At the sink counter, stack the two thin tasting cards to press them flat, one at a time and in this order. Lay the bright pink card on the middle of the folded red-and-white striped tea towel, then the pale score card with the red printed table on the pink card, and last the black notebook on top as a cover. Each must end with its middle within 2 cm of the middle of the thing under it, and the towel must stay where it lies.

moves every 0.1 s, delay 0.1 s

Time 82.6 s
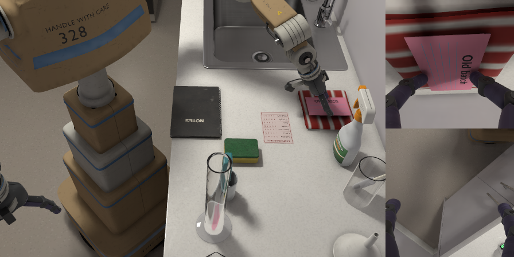C550 R413676331499600500573501568126t500426646i500574647e402590388 L602717454554584498503500600055t500535646i500463647e532637495

hold
L496498502
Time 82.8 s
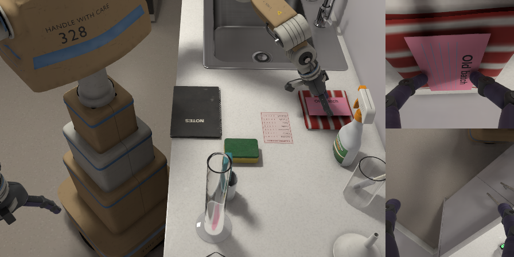C550 R413676331499600500573501568126t500426646i500574647e402590388 L602717454554584498503500600055t500535646i500463647e532637495

hold
hold
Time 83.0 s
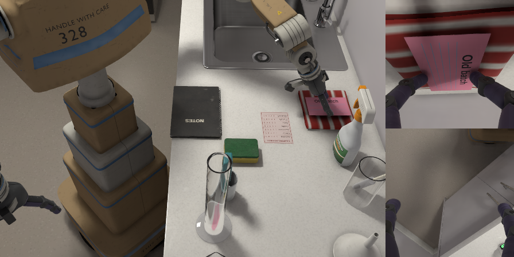C550 R413676331499600500573501568126t500426646i500574647e402590388 L601717454554584498503500600055t500535646i500463647e532637495

hold
Lt500498500
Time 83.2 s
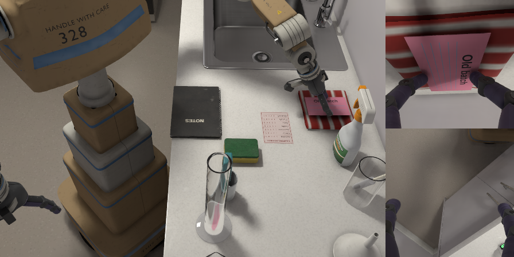C550 R413676331499600500573501568126t500426646i500574647e402590388 L601717454554584498503500600055t500535646i500463647e532636495

L498498501t500503500i500500499
Lt500509500i500493500
